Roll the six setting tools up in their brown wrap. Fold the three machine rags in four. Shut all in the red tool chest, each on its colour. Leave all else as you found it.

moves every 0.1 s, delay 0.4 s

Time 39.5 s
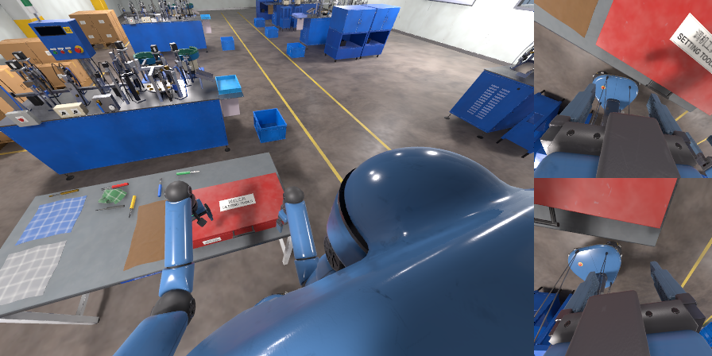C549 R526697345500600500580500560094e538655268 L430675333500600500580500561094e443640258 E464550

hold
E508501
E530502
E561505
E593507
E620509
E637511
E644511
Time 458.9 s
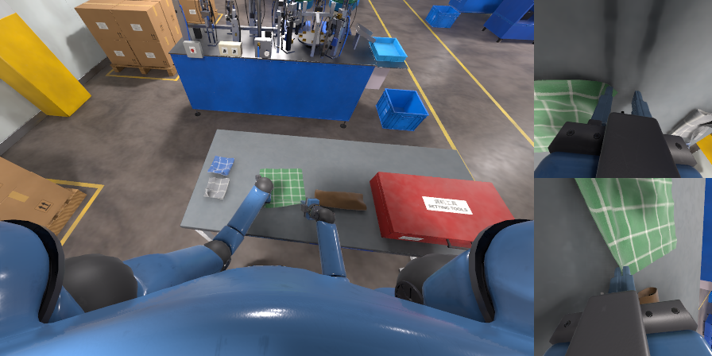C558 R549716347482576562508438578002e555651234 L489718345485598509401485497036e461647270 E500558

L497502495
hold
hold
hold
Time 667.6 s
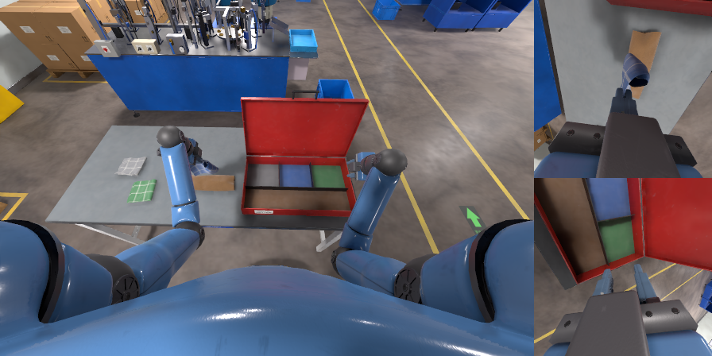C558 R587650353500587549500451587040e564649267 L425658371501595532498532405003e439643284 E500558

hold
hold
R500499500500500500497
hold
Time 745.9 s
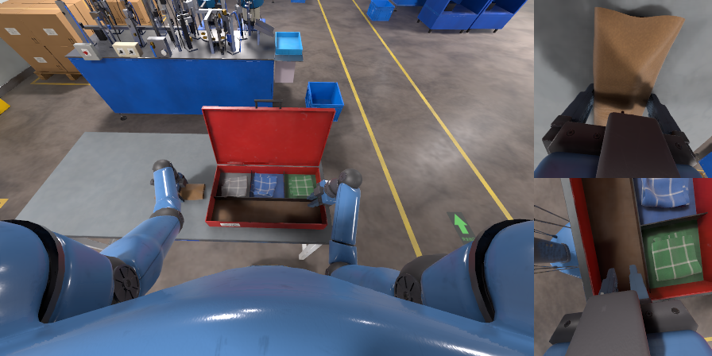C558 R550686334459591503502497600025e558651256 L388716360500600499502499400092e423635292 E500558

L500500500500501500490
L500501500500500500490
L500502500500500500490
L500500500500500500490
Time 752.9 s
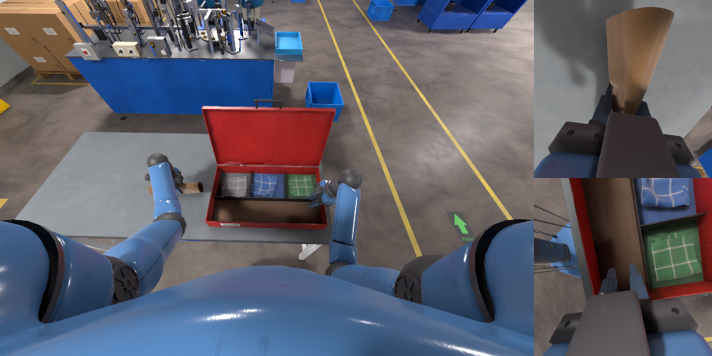C558 R550686334459591503502497600025e558651256 L389704359500600499501499400034e425637288 E500558

L501483492500500499490
L501484491
L501485490500500500500
L502485488
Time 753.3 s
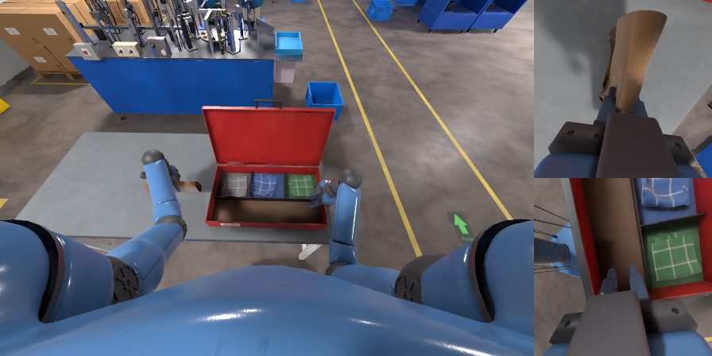C558 R550686334459591503502497600025e558651256 L389696357500600499502499400026e426639286 E500558

L503485486
L503485485
L503486484
L503488483500500500500
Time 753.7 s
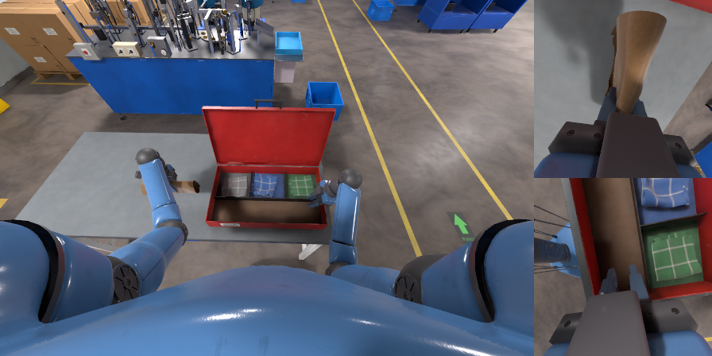C558 R550686334459591503502497600025e558651256 L389690353500600500502500400025e427640283 E500558

L504489483501500501500
L504490485503500502500
L503491486504500502500
L503493489503500502500
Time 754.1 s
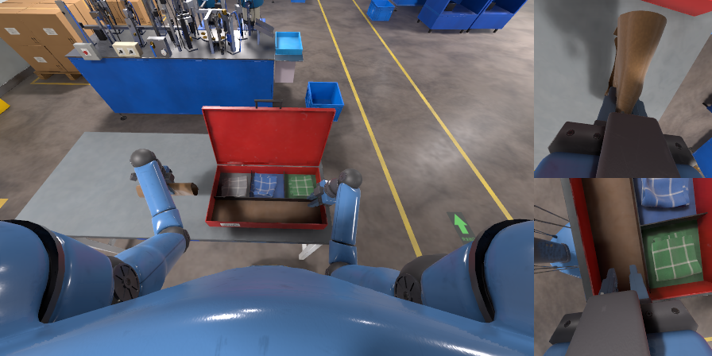C558 R550686334459591503502497600025e558651256 L391684347500600500502500400025e429643279 E500558

L502495492502500501500
L501497495
hold
hold
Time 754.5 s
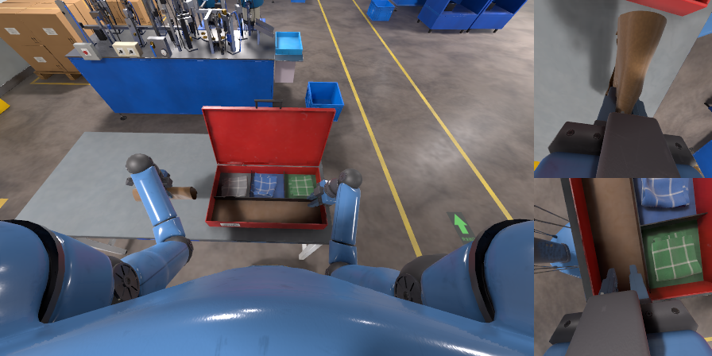C558 R550686334459591503502497600025e558651256 L392680340498600504502504400025e432646272 E500558

hold
hold
hold
hold
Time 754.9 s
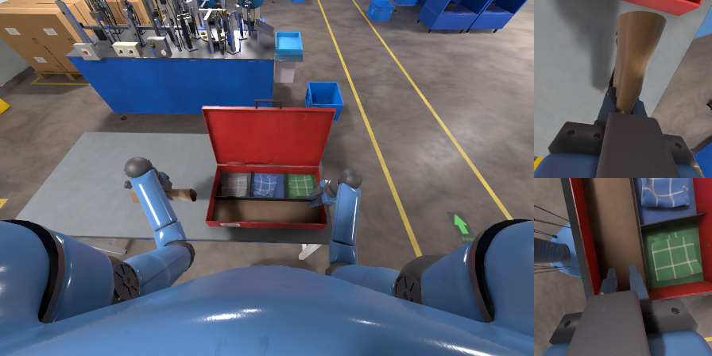C558 R550686334459591503502497600025e558651256 L393680338497600505502505400025e433647269 E500558

hold
hold
hold
hold
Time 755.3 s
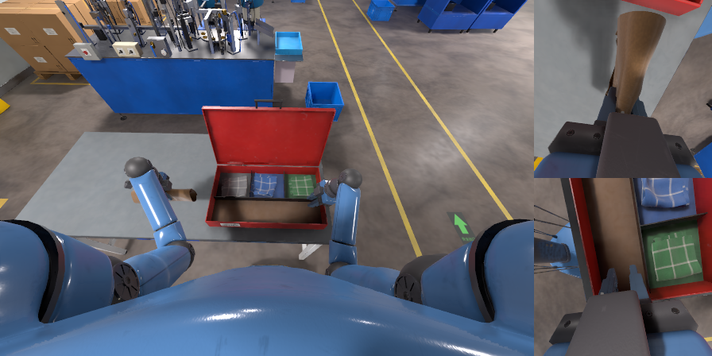C558 R550686334459591503502497600025e558651256 L393680338497600505502505400025e433647270 E500558

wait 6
L507498499
L514498499
L519500500
L523501500501501500500
L524501499
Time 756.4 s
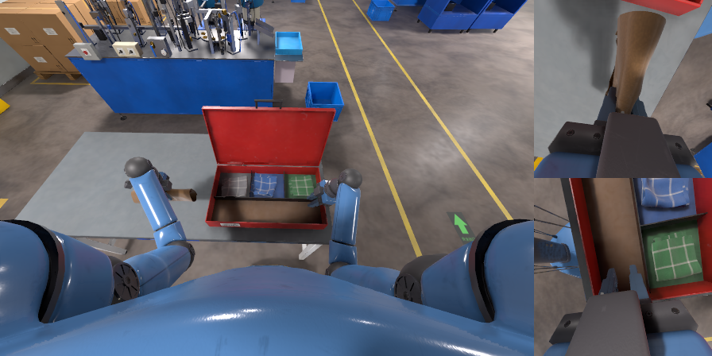C558 R550686334459591503502497600025e558651256 L393680338497600505502505400025e433647270 E500558

L524501499501501499500
L523500499
L523499498
L524498498500501499500
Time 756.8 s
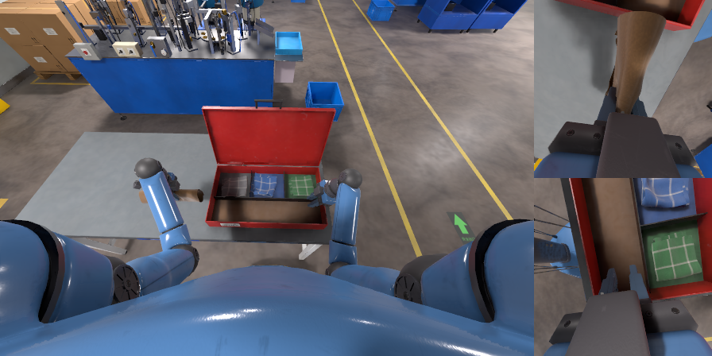C558 R550686334459591503502497600025e558651256 L402681338496600506501506400025e437648267 E500558

L525499498
L525500499
L524499499501500499500
L524499498
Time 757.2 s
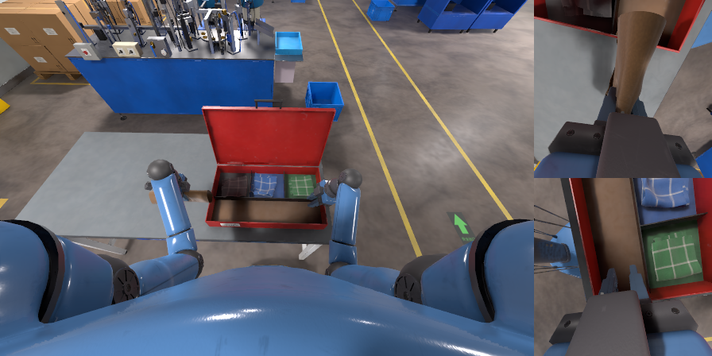C558 R550686334459591503502497600025e558651256 L412681338497600507501507400025e441650263 E500558

L524498497501501499500
L524498497
L524499498500500499500
L524498499
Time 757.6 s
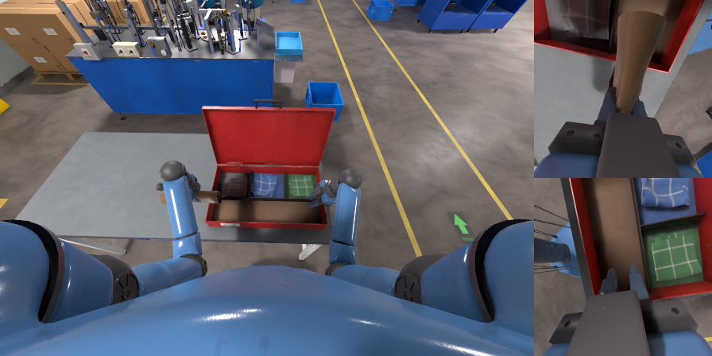C558 R550686334459591503502497600025e558651256 L423682337498600508500508400025e443650260 E500558

L524498499
L524498498
L523498498
L523498499
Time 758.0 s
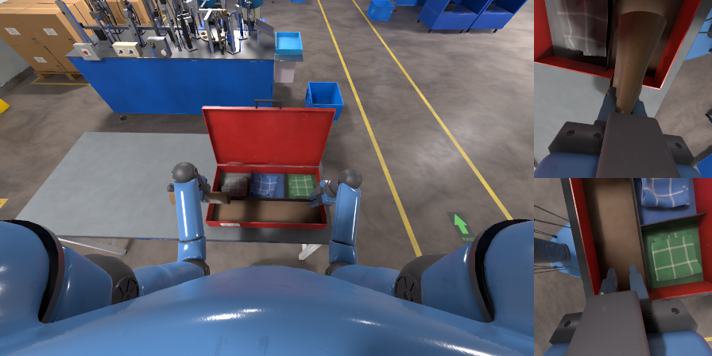C558 R550686334459591503502497600025e558651256 L434682337499600508500508400025e446651258 E500558

L523498499
L523498498
L523498498
L523499499
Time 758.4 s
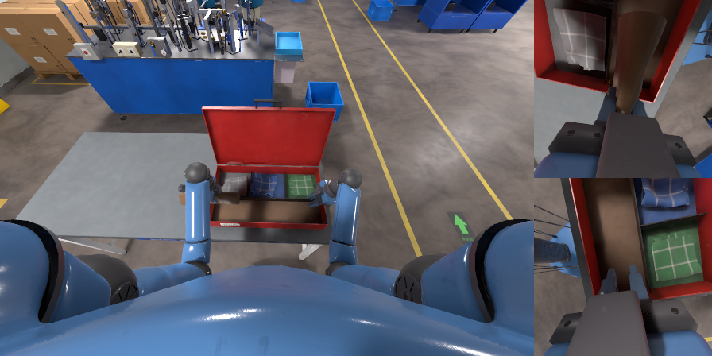C558 R550686334459591503502497600025e558651256 L444682336499600508500508400025e448651256 E500558

L524499499
L524498499
L523497499500500499500
L523497498
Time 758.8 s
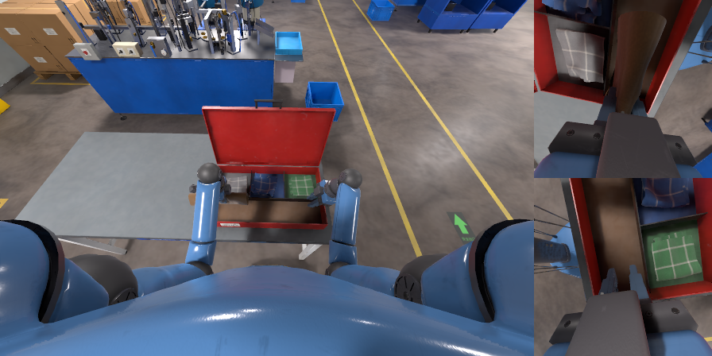C558 R550686334459591503502497600025e558651256 L455682336499600508500508400025e449651256 E500558

L524498497
L525498497
L526498498
L526499499499500499500
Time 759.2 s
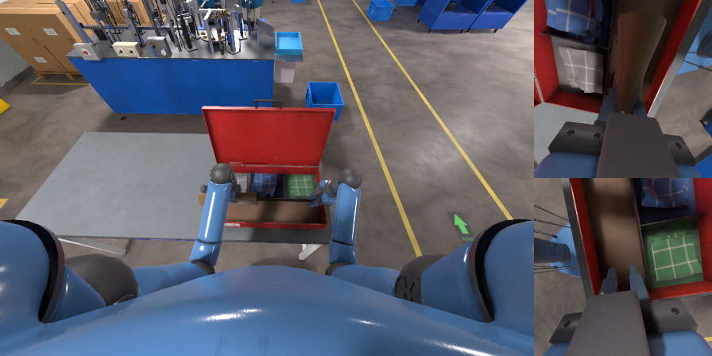C558 R550686334459591503502497600025e558651256 L465682336499600508500508400025e450651257 E500558

L527500498
L527501497498500499500
L527501497497500499500
L526503497497500500500
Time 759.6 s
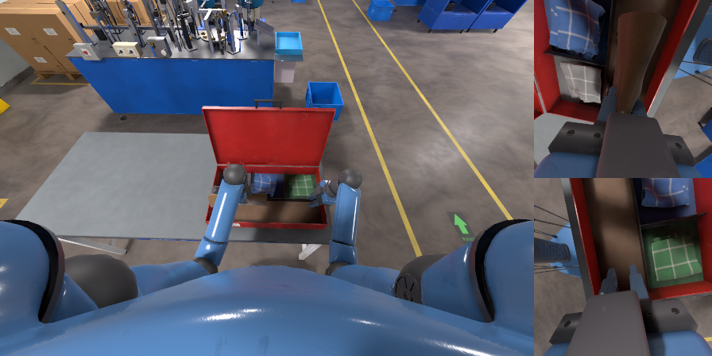C558 R550686334459591503502497600025e558651256 L477682335499600508500508400025e453651258 E500558

L524505497498500500500
L519505496497500500500
L514505496496500500500
L509507496495500499500
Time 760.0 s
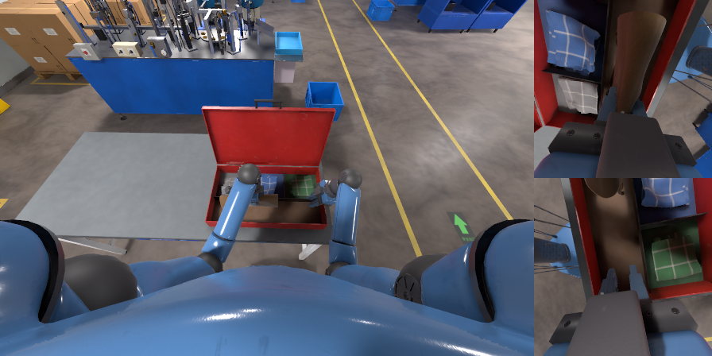C558 R550686334459591503502497600025e558651256 L489683334500600504500504400025e456650262 E500558

L506510494494500499500
L505513494492500500500
L505515494491500500500
L503516495491500500500
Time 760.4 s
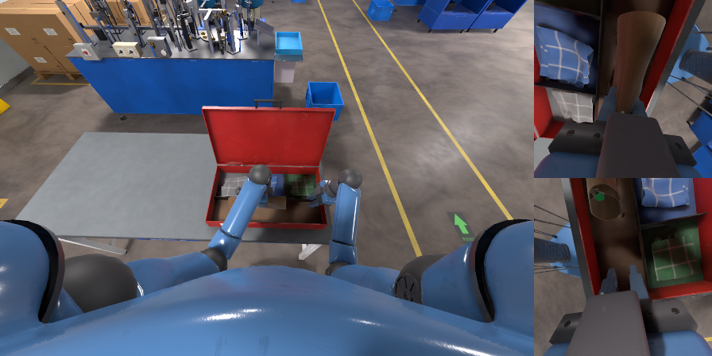C558 R550686334459591503502497600025e558651256 L497686333500600499500499400025e459649265 E500558

L501516496491500500500
L501513497491500500500
L500511497492500499500
L499508497493500499500
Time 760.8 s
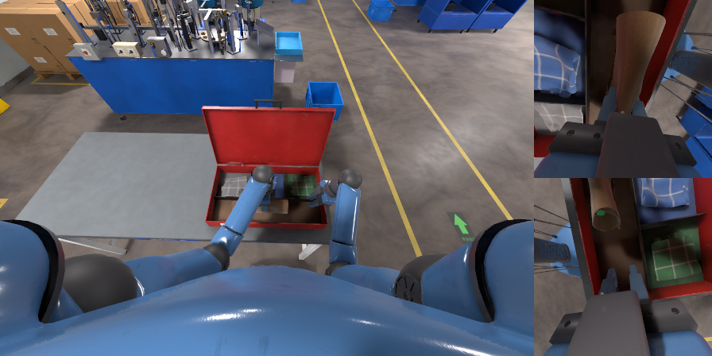C558 R550686334459591503502497600025e558651256 L499694330500599486500486401025e461648268 E500558

L499506498494500500500
L500504499495500500500
L501502499
L501500499499500500500
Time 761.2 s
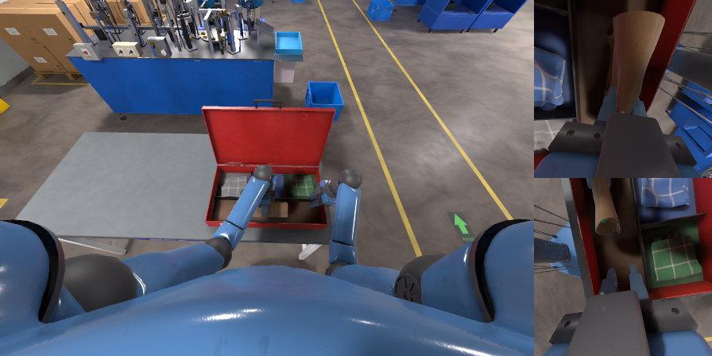C558 R550686334459591503502497600025e558651256 L499700329501596473500473404025e462647272 E500558

hold
hold
hold
hold
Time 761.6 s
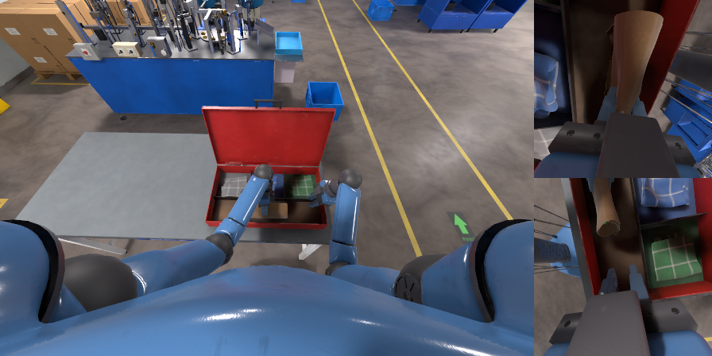C558 R550686334459591503502497600025e558651256 L499702328501595468500468405025e463645275 E500558

L500499500
L500500500499500499500
L500501500
L500502499498500499500
L500502499496500500500
L500502500496500500500
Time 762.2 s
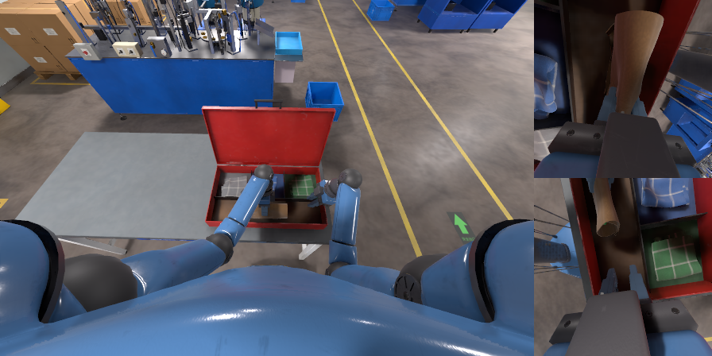C558 R550686334459591503502497600025e558651256 L499703328501594467500467406025e463645275 E500558

L501502500496500500500
L500503499496501500500
L500502499496501500500
L500502499497500500500
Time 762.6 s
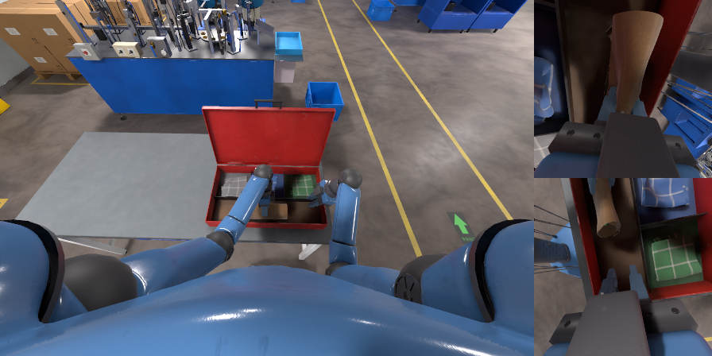C558 R550686334459591503502497600025e558651256 L499704328502593463499463407025e464645277 E500558

L499502500497500500500
L499503500497500500500
L500503501498500500500
L500503501498500500500
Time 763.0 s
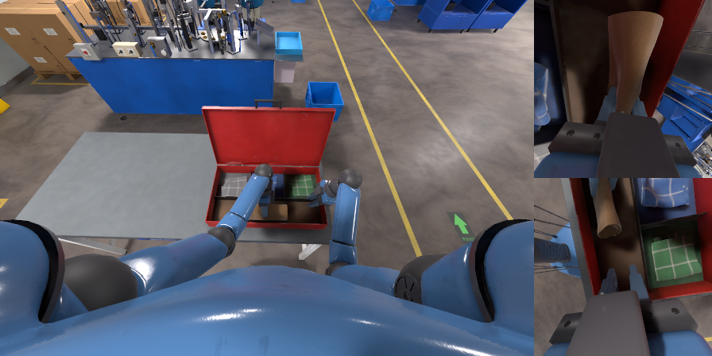C558 R550686334459591503502497600025e558651256 L499706328501591458499458409025e465643280 E500558

L500502501498500500500
L500503501498500500500
L500498500501500500500
L500498499
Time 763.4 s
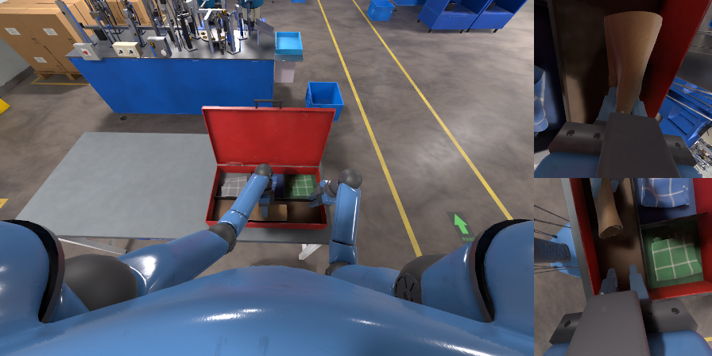C558 R550686334459591503502497600025e558651256 L499708328501589454499454411025e465642282 E500558

L500500498500500500500
hold
L500499500
hold
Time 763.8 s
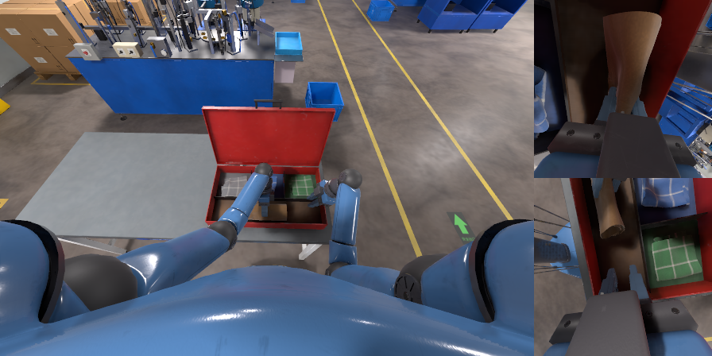C558 R550686334459591503502497600025e558651256 L499708328501589454499454411025e466641284 E500558

hold
hold
hold
L500499501
L500499503499500501500
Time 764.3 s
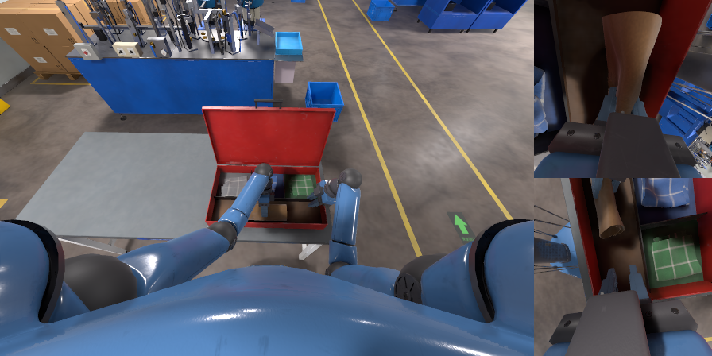C558 R550686334459591503502497600025e558651256 L499708328501588453499453412025e466641284 E500558

L500499505
L501499506
L501499505
L500499505
L500499504499500501500
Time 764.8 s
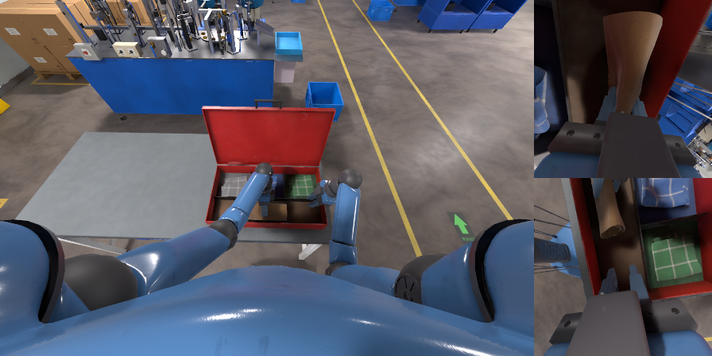C558 R550686334459591503502497600025e558651256 L499708329501588452499452412025e466641285 E500558

L500499503
L500499503
hold
hold
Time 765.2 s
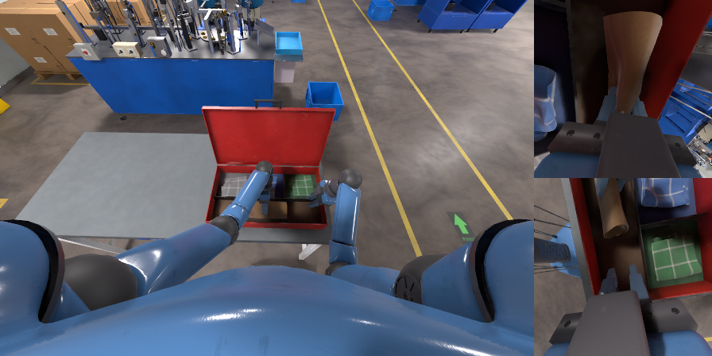C558 R550686334459591503502497600025e558651256 L499708331501588452499452412025e467639287 E500558

L500499500500499500508
hold
L499501500500500500515
L499502500500500500503
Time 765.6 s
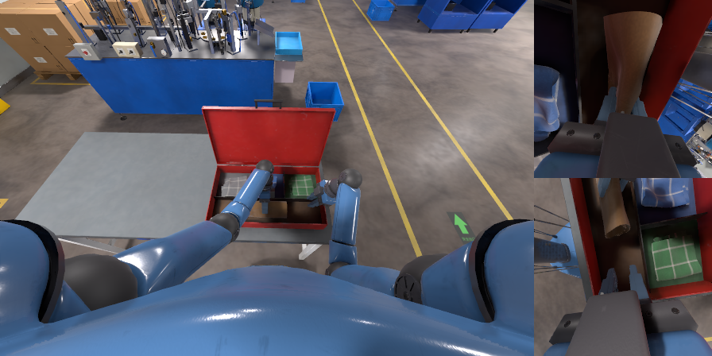C558 R550686334459591503502497600025e558651256 L499708332500587451499451413025e468638289 E500558

L500502500500500500507
L500501501
L500501501501500500497
L499501501
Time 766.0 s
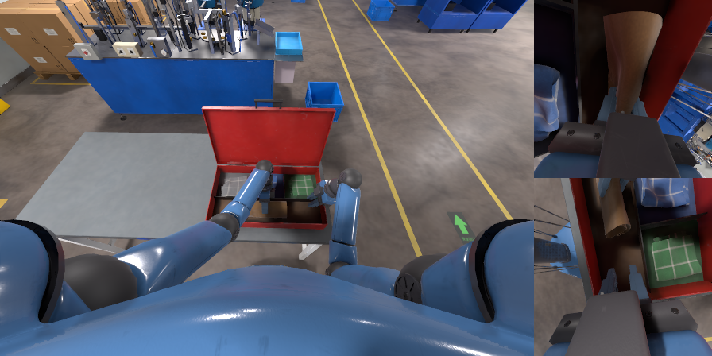C558 R550686334459591503502497600025e558651256 L499709332501587451500451413031e468638289 E500558

L499501501501500500513
L500501501501500500500
L500500501502500500505
L500500502
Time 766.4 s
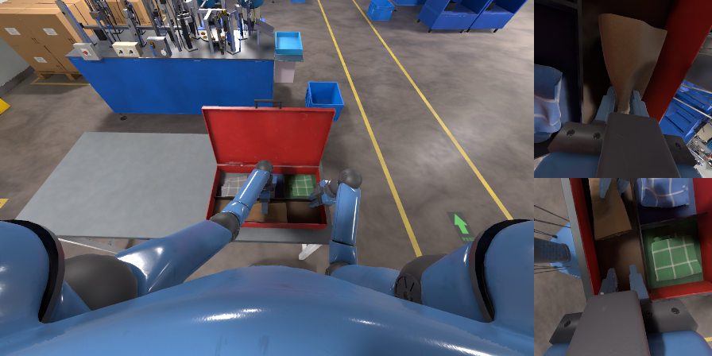C558 R550686334459591503502497600025e558651256 L499709333501588452500452412036e468637290 E500558

L500500501501500500500
L500500501
hold
hold
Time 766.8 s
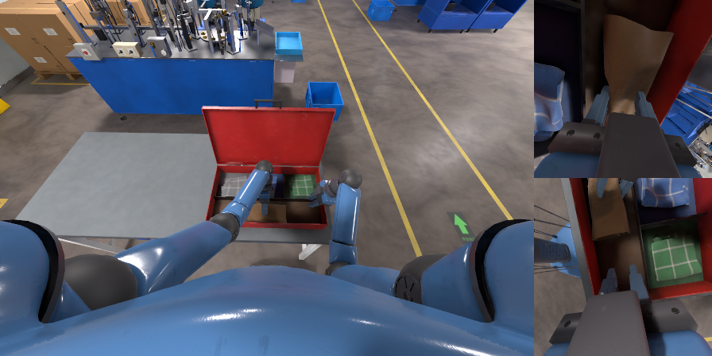C558 R550686334459591503502497600025e558651256 L499710333501589453500453411047e467638289 E500558

L500499500500500500505
hold
hold
hold
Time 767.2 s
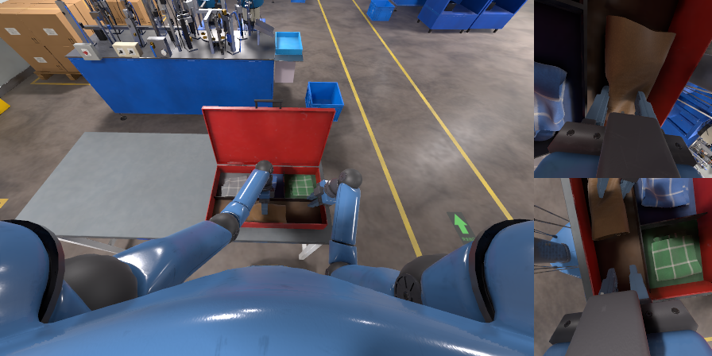C558 R550686334459591503502497600025e558651256 L499710334501589454500454411047e467638289 E500558

L500500500500500500497
hold
hold
L500499499
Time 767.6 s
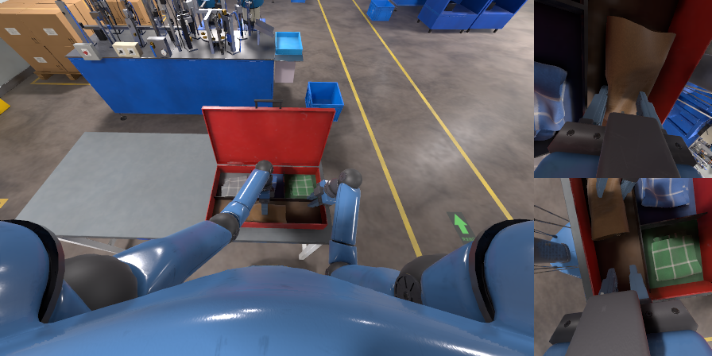C558 R550686334459591503502497600025e558651256 L499710334501589454500454411052e468638289 E500558

hold
hold
hold
L500495503503500499505
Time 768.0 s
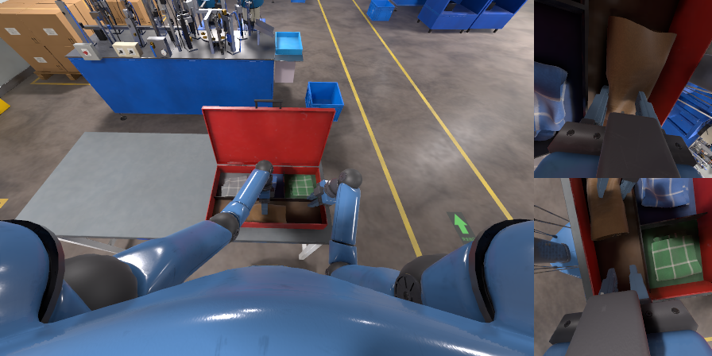C558 R550686334459591503502497600025e558651256 L499710334501589454500454411049e468638290 E500558

R500500500501500500504 L500489507507501499511
L499484506510501500500
R500499499500500500509 L498481503511500500510
L494479501511500500500
R500499500500500500506 L490479501511500500503
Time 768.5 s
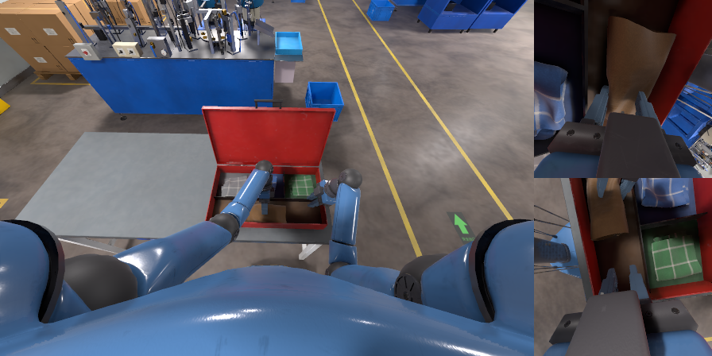C558 R550686334459591503502497600025e558651256 L499709334501590456499456410049e467638288 E500558

R500500500 L488482500511500500500
R500500500500500500505 L485485500510500499500
L481488499508500497500
R500500500500500500506 L476489498507499495505
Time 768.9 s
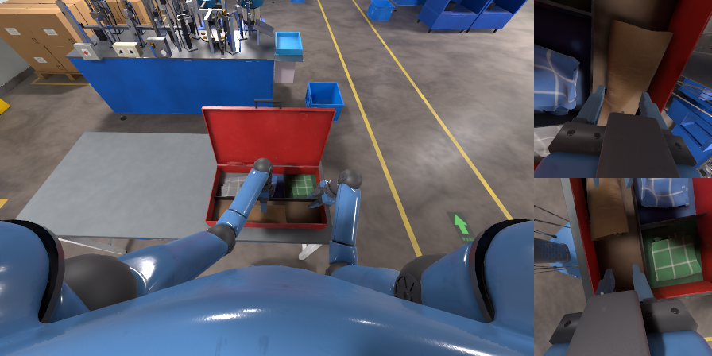C558 R550686334459591504502497600034e558651256 L498701336501596471499471404063e464643280 E500558

L471490497506499494500
R500499500500500500505 L467491497505500495500
L464492496505500495500
R500500500500500500506 L464493495504499495504
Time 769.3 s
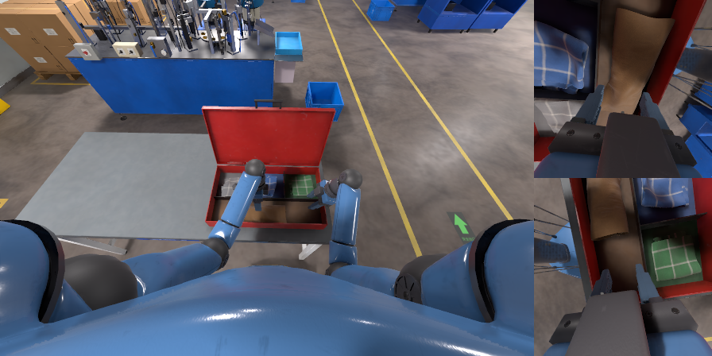C558 R550686334459591504502497600045e558651256 L491694336503599486498486401066e459647271 E500558

L464495496504499495500
R500500500500500500504 L465497497504500495500
L466498497503500493500
R500499500500500500504 L467499496502500491500
